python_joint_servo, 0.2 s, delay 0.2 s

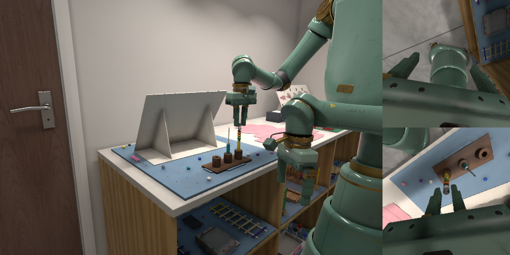R joints 23 27 -35 105 165 134 -119, 387 -208 964, -1 -1 -100, 95 30 -1, 22. L joints 5 0 -27 91 40 -115 65, 334 99 848, 0 0 -100, 0 -100 0, 110. Torso joints 496. Base. Camera 657 617 1142, -9 -97 -23, -100 10 0
right.servo_j([0.399, 0.477, -0.604, 1.824, 2.881, 2.343, -2.074])
right.gripper.move(0.022)
left.servo_j([0.093, 0.007, -0.473, 1.580, 0.696, -1.999, 1.136])
left.gripper.move(0.110)
torso.move(0.496)
base.move(0.000, 0.000, 0.000)

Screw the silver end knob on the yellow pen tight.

right.servo_j([0.399, 0.476, -0.603, 1.823, 2.880, 2.341, -2.092])
